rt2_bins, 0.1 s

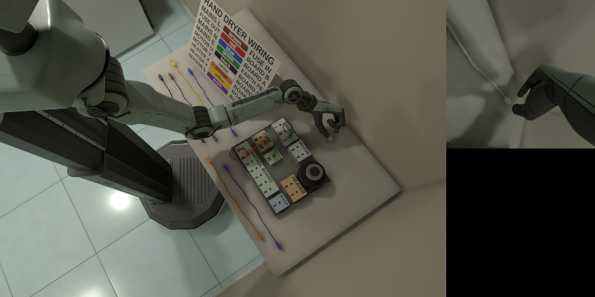R 741 43 925, 27 -67 -69, 93 37 0, 9, tips 19 36 149, 21 76 150, 8 53 89, -14 49 80. Base. Camera 396 -329 2045, -7 28 -96, 100 -3 -8

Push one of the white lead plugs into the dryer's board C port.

0 127 127 120 128 128 128 233 128 128 128 128 128 128 128 128 128 128 128 128 128 128 128
